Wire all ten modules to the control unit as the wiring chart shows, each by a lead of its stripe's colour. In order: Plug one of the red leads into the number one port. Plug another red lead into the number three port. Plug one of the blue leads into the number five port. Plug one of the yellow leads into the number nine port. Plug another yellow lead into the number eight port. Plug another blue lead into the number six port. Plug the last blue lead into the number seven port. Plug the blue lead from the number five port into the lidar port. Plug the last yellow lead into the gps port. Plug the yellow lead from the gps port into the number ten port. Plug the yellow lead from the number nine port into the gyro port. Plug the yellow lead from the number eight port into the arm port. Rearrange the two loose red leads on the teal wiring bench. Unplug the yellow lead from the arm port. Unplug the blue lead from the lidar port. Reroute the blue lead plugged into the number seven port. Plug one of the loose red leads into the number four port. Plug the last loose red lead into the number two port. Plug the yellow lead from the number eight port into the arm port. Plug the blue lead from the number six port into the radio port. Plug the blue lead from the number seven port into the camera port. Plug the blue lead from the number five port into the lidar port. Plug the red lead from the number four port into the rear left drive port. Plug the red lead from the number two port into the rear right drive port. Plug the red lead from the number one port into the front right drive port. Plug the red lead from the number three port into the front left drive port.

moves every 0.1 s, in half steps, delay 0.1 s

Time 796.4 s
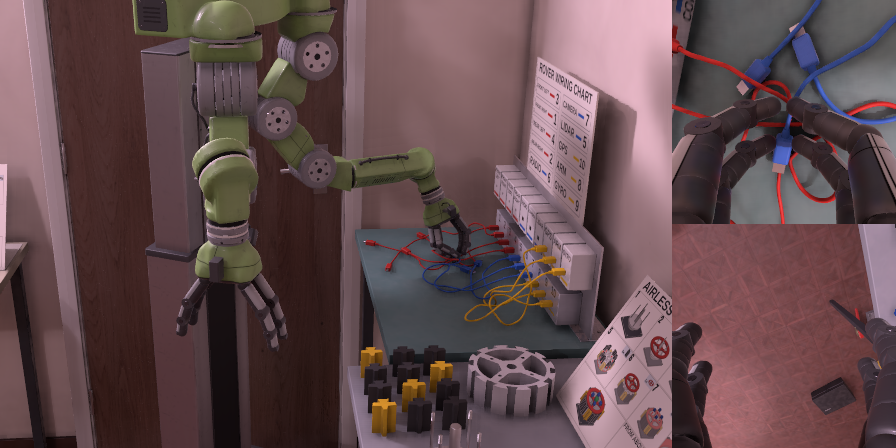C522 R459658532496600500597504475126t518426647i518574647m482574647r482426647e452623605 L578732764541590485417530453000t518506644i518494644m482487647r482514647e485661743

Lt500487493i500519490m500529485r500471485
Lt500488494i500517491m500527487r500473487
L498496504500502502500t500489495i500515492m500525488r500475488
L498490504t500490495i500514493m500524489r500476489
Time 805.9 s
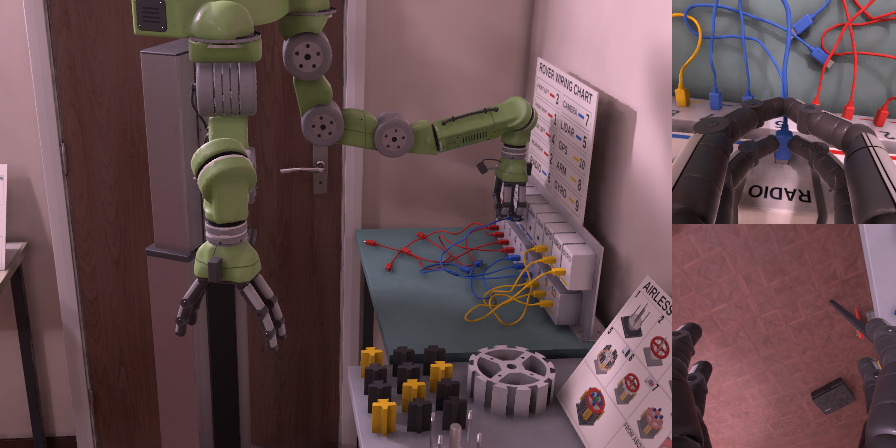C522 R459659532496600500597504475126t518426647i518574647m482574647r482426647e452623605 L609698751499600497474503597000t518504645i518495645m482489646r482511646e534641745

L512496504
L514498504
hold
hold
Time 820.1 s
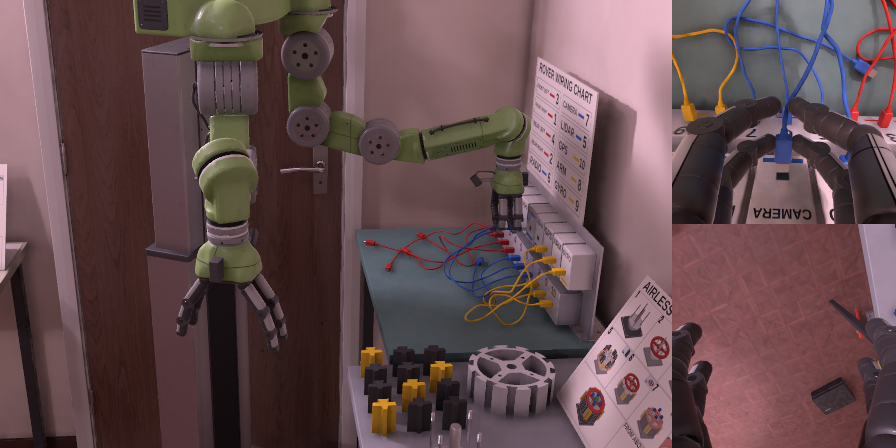C522 R460659532496600500597504475126t518426647i518574647m482574647r482426647e452623605 L606699735506600500479502598005t518510646i518490646m482487647r482513647e526643738

L502498502m500523489r500477489
hold
Lm500524489r500476489
Lm500524488r500476488
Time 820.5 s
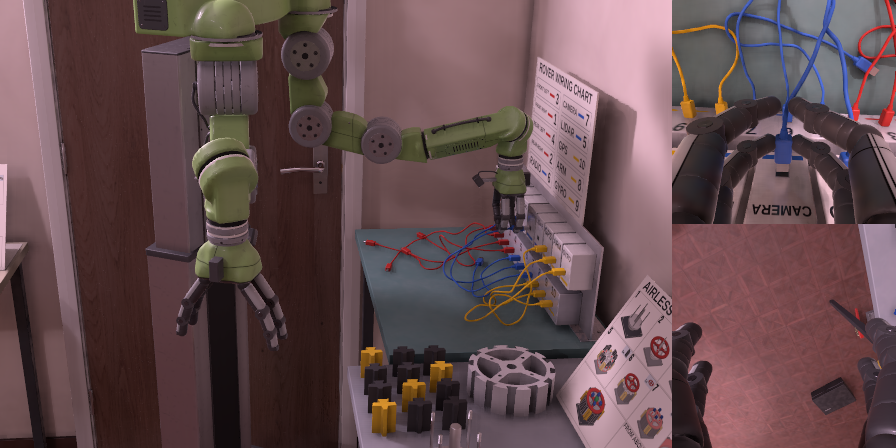C522 R459658532496600500597504475126t518426647i518574647m482574647r482426647e452623605 L606699735506600499479502598005t518510646i518490646m482487647r482513647e526643738

Lm500525488r500475488
hold
L500498502
L502498504m500526487r500474487
L504500504502500500500
L506500502m500527487r500473487
L506500502m500527486r500473486
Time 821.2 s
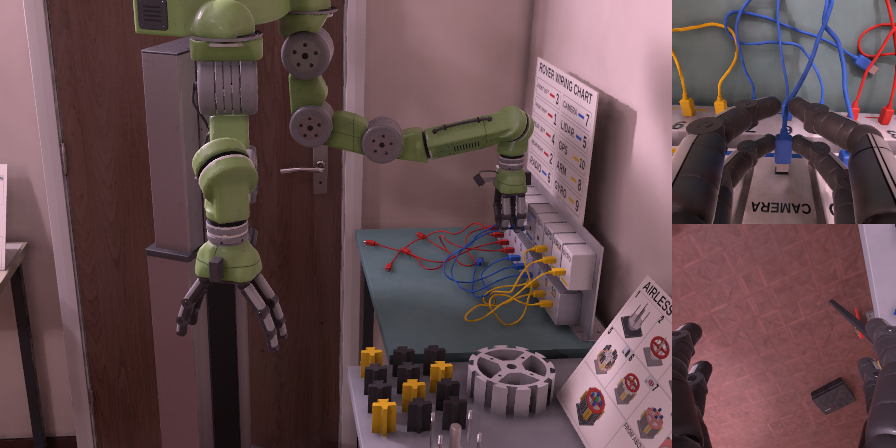C522 R459658532496600500597504475126t518426647i518574647m482574647r482426647e452623605 L607699735506600500479501598005t518510646i518490646m482487647r482513647e528643738

Lm500528486r500472486
hold
L500498502m500528485
Lm500529485r500471485e502510500
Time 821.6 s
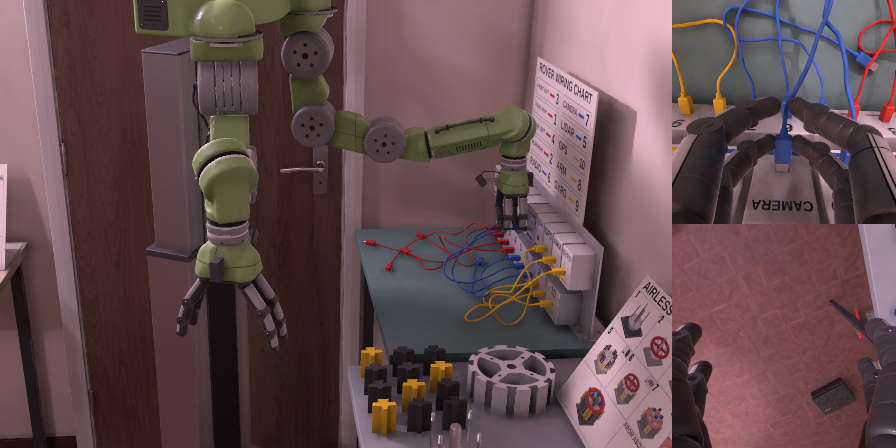C522 R459658532496600500597504475126t518426647i518574647m482574647r482426647e452623605 L608699735506600500479501598005t518510646i518490646m482487647r482513647e528642738

hold
hold
Lm500530484r500470484
Lt500496500i500504500m500513495r500487495
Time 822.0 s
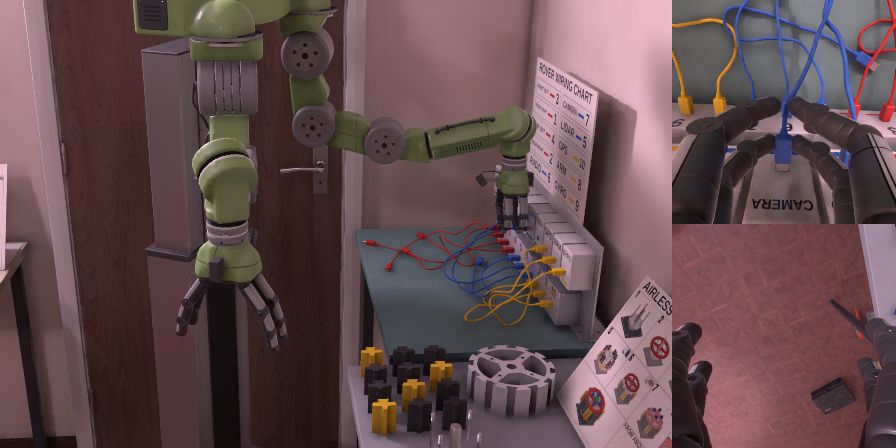C522 R459658532496600500597504475126t518426647i518574647m482574647r482426647e452623605 L608699735506600500479501598005t518510646i518490646m482487647r482513647e528643738

L502498502t500495500i500505500m500505498r500495498
L504498504t500495500i500505500m500503499r500497499
L506498504t500495500i500505500m500503499r500497499
L506498502t500494500i500506500m500503499r500497499
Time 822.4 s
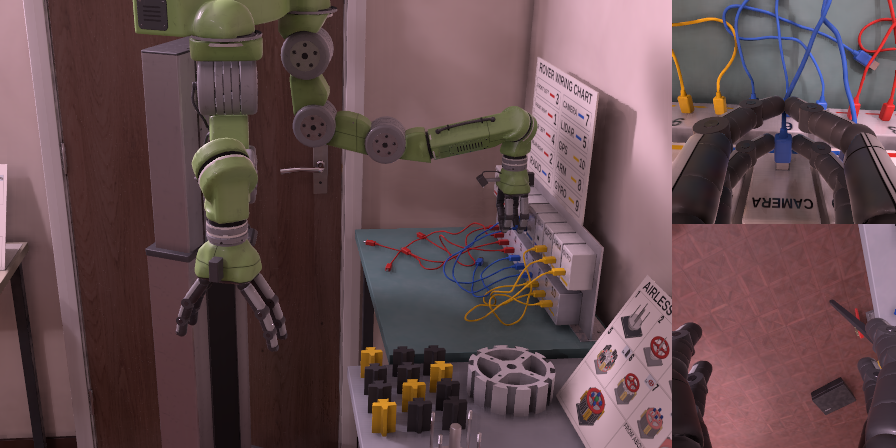C522 R459658532496600500597504475126t518426647i518574647m482574647r482426647e452623605 L609699735505600500479501598000t518506647i518493647m482485648r482514648e529643738

L508498502t500494499i500507499
L506500504t500489494i500515492m500517493r500484493
L506500504500500498500t500478487i500532480m500533483r500468483
L506498504t500469478i500543465m500543470r500457470
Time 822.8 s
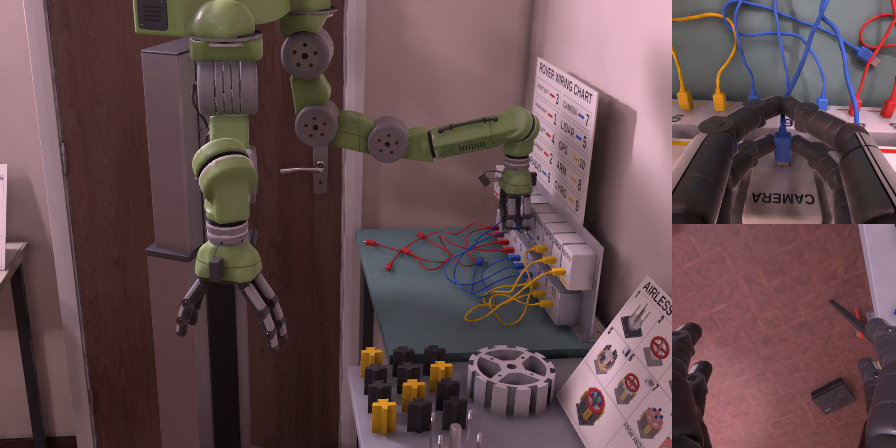C522 R459659532496600500597504475126t518426647i518574647m482574647r482426647e452623605 L610699735506600500479501598000t519503647i518495648m482489647r482511646e530642738

L508496504m500543470r500457470
L510496504i500542466
L512496504
L512496504
